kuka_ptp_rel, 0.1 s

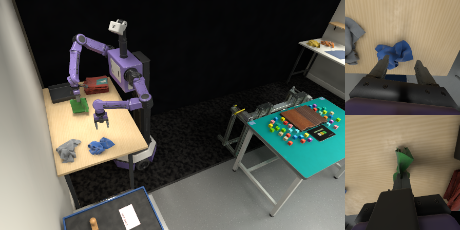R joints 127 7 36 102 -35 -52 78, 465 -67 951, 0 0 -100, -12 -99 0, 4. L joints 98 83 73 121 56 98 -97, 411 353 965, 0 0 -100, -97 25 0, 70. Torso joints 810. Base. Camera 761 1651 2219, -47 -60 -65, -83 56 8

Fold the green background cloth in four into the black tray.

R: GRIP(4.0)
